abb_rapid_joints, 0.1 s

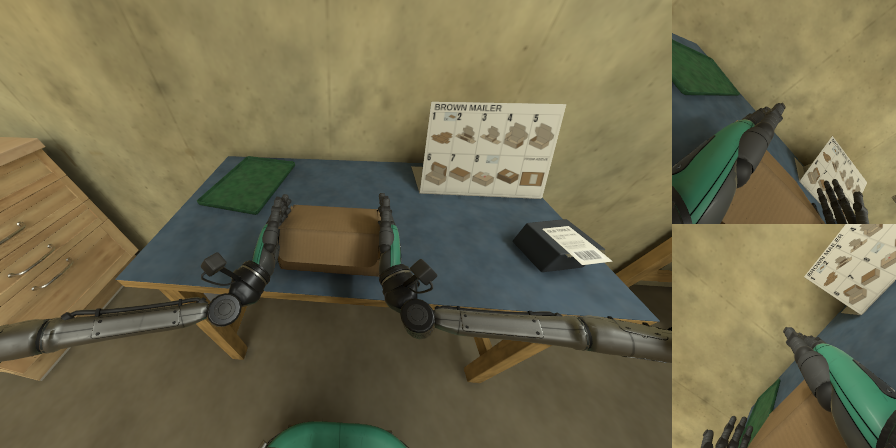R joints 66 49 -100 122 129 63 18, 497 -12 962, 55 84 5, 83 -55 9, 28, tips 55 104 74, 26 141 100, 4 153 102, -17 145 97, -41 123 84. L joints 60 64 -94 124 117 48 32, 490 79 955, 46 -89 5, -88 -46 -6, 29, tips 56 -104 74, 27 -144 97, 4 -153 102, -17 -145 96, -40 -117 91. Torso joints 233. Base. Head 3 36. Camera 146 4 1288, 72 4 -69, 5 -100 -1
T_ROB_R: MoveAbsJ [66.3,48.5,-99.8,121.9,129.2,63.4,17.7], vmax, fine, tool0;
T_ROB_R: g_MoveTo 28.1;
T_ROB_R: Set_thumb [55.1,104.4,74.1];
T_ROB_R: Set_index [26.1,141.5,99.6];
T_ROB_R: Set_middle [4.4,153.5,101.6];
T_ROB_R: Set_ring [-17.1,144.8,97.5];
T_ROB_R: Set_little [-40.6,123.5,84.3];
T_ROB_L: MoveAbsJ [60.2,64.1,-93.8,123.9,117.0,48.0,32.0], vmax, fine, tool0;
T_ROB_L: g_MoveTo 29.5;
T_ROB_L: Set_thumb [56.2,-103.8,74.4];
T_ROB_L: Set_index [26.8,-143.6,96.9];
T_ROB_L: Set_middle [3.9,-152.9,102.2];
T_ROB_L: Set_ring [-16.9,-144.9,96.1];
T_ROB_L: Set_little [-40.2,-117.0,91.0];
Set_torso [233.0];
Set_base [0.0,0.0,0.0];
Set_head [2.7,35.9];

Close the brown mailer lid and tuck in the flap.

T_ROB_R: MoveAbsJ [65.7,49.3,-99.6,121.8,128.1,60.9,22.4], vmax, fine, tool0;
T_ROB_R: g_MoveTo 28.5;
T_ROB_R: Set_thumb [55.8,104.0,74.3];
T_ROB_R: Set_index [26.4,143.8,96.1];
T_ROB_R: Set_middle [4.4,153.4,101.7];
T_ROB_R: Set_ring [-17.9,144.7,97.7];
T_ROB_R: Set_little [-48.4,103.5,99.1];
T_ROB_L: MoveAbsJ [60.2,64.4,-93.4,123.4,115.1,47.5,34.4], vmax, fine, tool0;
T_ROB_L: g_MoveTo 29.3;
T_ROB_L: Set_thumb [55.7,-104.2,74.3];
T_ROB_L: Set_index [26.9,-143.1,97.2];
T_ROB_L: Set_middle [4.6,-153.4,101.9];
T_ROB_L: Set_ring [-17.7,-142.2,99.6];
T_ROB_L: Set_little [-34.2,-122.0,86.0];
Set_base [0.0,0.1,0.0];
